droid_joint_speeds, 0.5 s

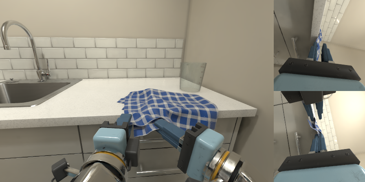R joints -25 58 88 96 -29 8 71, 64 349 916, -53 84 9, 4 -8 100, 2. L joints -6 -75 34 125 -80 99 -40, -25 369 919, 23 97 0, -3 1 100, 19. Torso joints 139. Camera -21 94 1088, 9 95 -29, 100 -9 0

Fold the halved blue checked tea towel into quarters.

[0.00, 0.00, 0.00, 0.00, 0.00, 0.00, 0.00, 1.00, 0.00, -0.01, 0.00, 0.03, 0.01, 0.00, 0.02, 1.00, 0.000]
